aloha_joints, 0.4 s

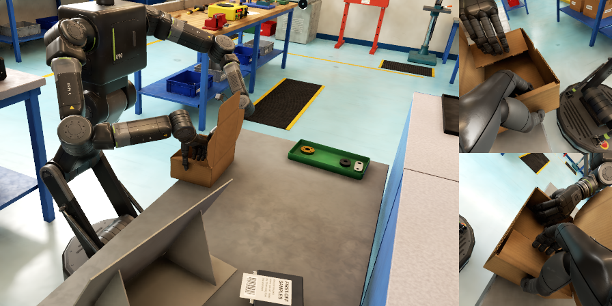R joints 36 35 -50 97 79 -69 -52, 392 -82 68, 0 5 -100, -4 100 5, 57, tips 15 10 124, 21 82 125, 4 83 125, -13 83 122, -27 85 109. L joints 68 36 -105 77 131 -57 -65, 360 116 27, -43 -3 -90, 0 100 -3, 5, tips 16 -37 123, 22 -56 126, 4 -57 122, -12 -57 120, -28 -87 110. Torso joints 377. Base. Camera 983 -1222 776, -33 83 -46, 91 40 8
[1.190, 0.629, -1.829, 1.339, 2.293, -0.998, -1.138, 0.05, 0.016, -0.037, 0.123, 0.022, -0.056, 0.126, 0.004, -0.057, 0.122, -0.012, -0.057, 0.120, -0.028, -0.087, 0.110, 0.629, 0.606, -0.878, 1.694, 1.379, -1.207, -0.905, 0.60, 0.015, 0.010, 0.124, 0.021, 0.082, 0.125, 0.004, 0.083, 0.125, -0.013, 0.083, 0.122, -0.027, 0.085, 0.109, 0.377, 0.000, 0.000, 0.000]

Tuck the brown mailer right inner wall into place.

[1.177, 0.622, -1.826, 1.317, 2.309, -1.014, -1.143, 0.00, 0.017, -0.062, 0.112, 0.020, -0.037, 0.117, 0.004, -0.058, 0.122, -0.012, -0.056, 0.120, -0.028, -0.088, 0.110, 0.615, 0.600, -0.903, 1.655, 1.357, -1.211, -0.914, 0.46, 0.016, 0.019, 0.124, 0.021, 0.077, 0.125, 0.004, 0.081, 0.125, -0.013, 0.077, 0.122, -0.027, 0.079, 0.109, 0.377, 0.000, 0.000, 0.000]
